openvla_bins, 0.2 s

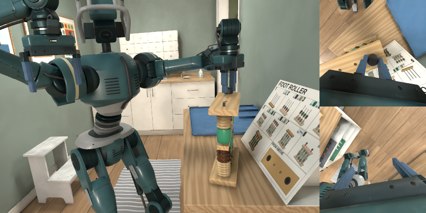R -271 -61 566, 7 97 25, -67 23 -71, 110. L 251 -64 778, 7 97 25, 84 -19 51, 29. Base. Camera 408, -7 -97 -25

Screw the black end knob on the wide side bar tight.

128 128 128 128 128 128 255 128 128 128 128 129 128 105 128 128 128
